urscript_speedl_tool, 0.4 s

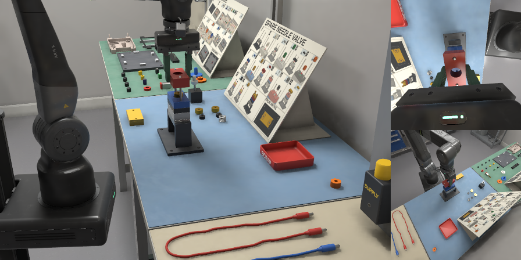R -52 404 1247, 0 100 0, -97 0 -24, 44. Base. Camera 598, -1 41 91, 100 1 0

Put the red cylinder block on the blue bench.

speedl(in_tool([-0.002, -0.001, -0.024, 0.00, 0.00, 0.00]), a=5)
rq_move(167)
set_base([0.000, 0.000, 0.000])
